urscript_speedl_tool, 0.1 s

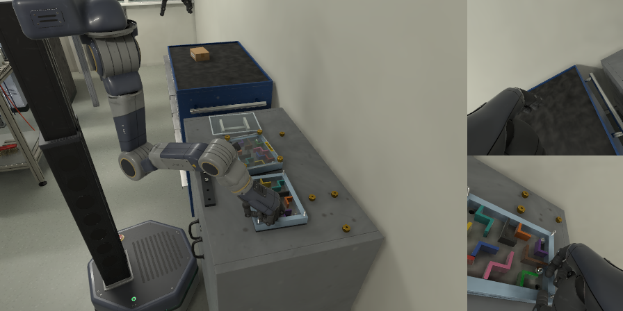R 77 617 540, 0 100 0, 99 0 -13, 11, tips 18 28 106, 18 65 108, 6 43 74, -10 40 66, -21 39 59. L -233 260 1325, 0 100 0, -90 0 -45, 96, tips 15 12 123, 21 -106 124, 4 -106 125, -13 -107 122, -28 -104 102. Base. Camera 643, 0 60 80, 100 0 0

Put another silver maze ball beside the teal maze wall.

speedl(in_tool([-0.004, -0.002, -0.037, 0.00, 0.00, 0.00]), a=5) # right
rq_move(227) # right
set_thumb([0.000, 0.000, 0.000]) # right
set_index([0.000, 0.000, 0.000]) # right
set_middle([0.000, 0.000, 0.000]) # right
set_ring([0.000, 0.000, 0.000]) # right
set_little([0.000, 0.000, 0.000]) # right
speedl(in_tool([0.000, 0.000, 0.000, 0.00, 0.00, 0.00]), a=5) # left
rq_move(0) # left
set_thumb([0.000, 0.000, 0.000]) # left
set_index([0.000, 0.000, 0.000]) # left
set_middle([0.000, 0.000, 0.000]) # left
set_ring([0.000, 0.000, 0.000]) # left
set_little([0.000, 0.000, 0.000]) # left
set_base([0.000, 0.000, 0.00])
